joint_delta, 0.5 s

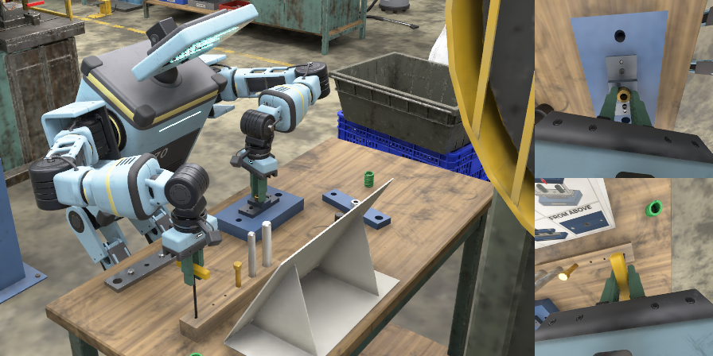R joints 133 55 -95 75 -84 98 -157, 575 -432 148, 0 0 -100, -6 -100 0, 15. L joints 129 20 -96 112 98 -84 -18, 409 31 74, 0 0 -100, -94 34 0, 22. Torso joints 378. Base. Camera 1330 -1248 940, -51 73 -46, 82 57 -1

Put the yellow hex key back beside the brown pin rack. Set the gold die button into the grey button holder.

R494503500504499493501485 L498500498500497501501478 B500500500
